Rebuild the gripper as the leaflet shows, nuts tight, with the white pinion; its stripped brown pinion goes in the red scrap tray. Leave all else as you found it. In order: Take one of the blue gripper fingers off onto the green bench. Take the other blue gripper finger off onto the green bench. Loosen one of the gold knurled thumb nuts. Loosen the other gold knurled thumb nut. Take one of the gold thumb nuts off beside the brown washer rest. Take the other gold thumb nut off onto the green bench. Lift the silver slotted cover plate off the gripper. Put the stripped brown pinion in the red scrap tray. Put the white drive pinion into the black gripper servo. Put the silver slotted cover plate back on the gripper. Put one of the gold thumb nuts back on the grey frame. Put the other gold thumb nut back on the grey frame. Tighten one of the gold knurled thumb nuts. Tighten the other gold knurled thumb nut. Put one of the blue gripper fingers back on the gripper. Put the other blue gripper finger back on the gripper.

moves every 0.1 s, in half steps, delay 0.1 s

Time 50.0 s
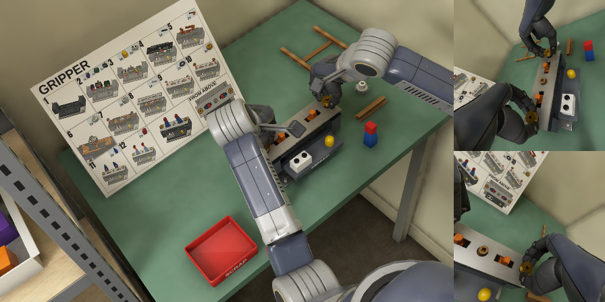C552 R518706433501600500441500581017t516530624i524563625m506563626r491540560l479539554e597691388 L483706406501600500490500401017t515470624i524438626m506436625r490460563l479461557e497691318

R501500498499386502500i499492497r500501498l500501498 L497500497500384500500t501484495m500509496l500500498
R501498498499386502500i499493498 L497500497500384500500i498510496r500500497l500500498
R501498498500384500500 L497498497498384499500
R501498498500384500500m500492497r499501499l500501499 L497498497498384499500r500499497l500499498
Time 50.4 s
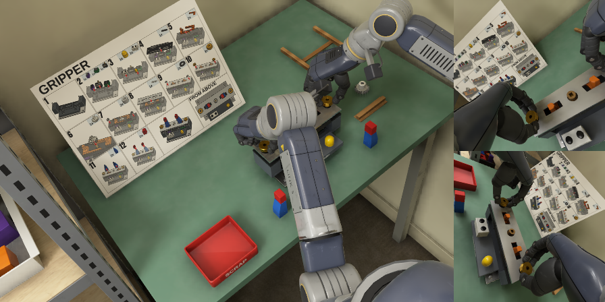C552 R518706433501600500400501505017t515530624i524562625m506562625r491541558l479540552e604686395 L483706406501600501570500429017t515469624i524438626m506436625r490460560l479461554e507694318

R499500497498384499500 L497498495499384502500
R499500497498384499500 L497498495499384502500
R499498496500394500500t499511497i499495498m500495498 L498498493498396499500t500489497i499507498m500506498l500500499
R499498496500436500500t499503499i500498499m500499499 L500498494498438499500t500497499i500502499m500502499l500501500
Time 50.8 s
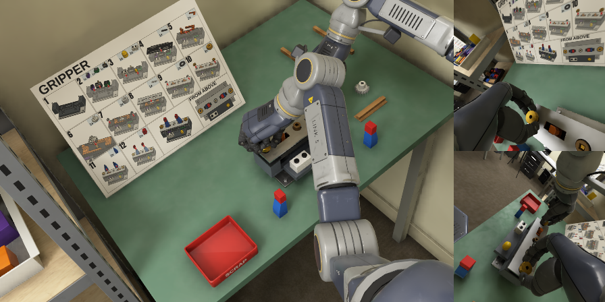C552 R518706434500600500432500427017t516530624i524562625m506562625r490541557l478541551e593670407 L482706406500600501600500509017t516470624i524438625m506436625r490459558l479460553e513684332

R499498496500478500500t499499500i500501500m500501500 L500498494500478500500t500501500i500499500m500499500r500500501l500500501
Rt499498500i500502500m500502500 Lt500502500i500497500m500497500
R499498496501514498500t499497500i500503500m500504500 L500498494500514500500t500503500i499497500m500496500
R499500496501556498500t499496500i500505500m500506500r500500501l500500501e547536492 L499500497500558500500t499504500i499495500m500495500
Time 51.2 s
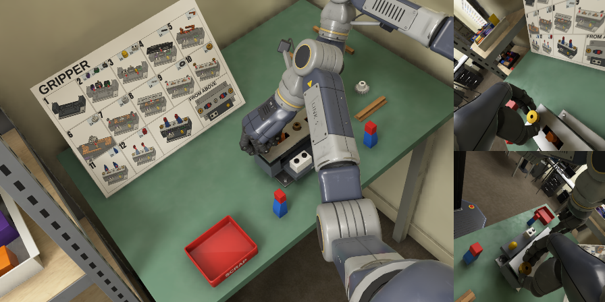C552 R518706434499600500446500416022t517527624i524564625m506564625r490541557l478541551e586664409 L482705406500600501597500526022t516472624i525435625m506434625r490459559l478460553e515678338

R501500496501596498500t499495500i500505500m500506500r500500502 L498500499501598498500t499504500i499494500r500501503l500500502
R504498495500612500500t499497500r500499506l500498505 L501500496500612500500r500501504
R502498494500614500500t499499500l500499503 L501498496502614501500i500498500r500500504
R499498496500614500500 L499498497502614501500r500499503l500500502
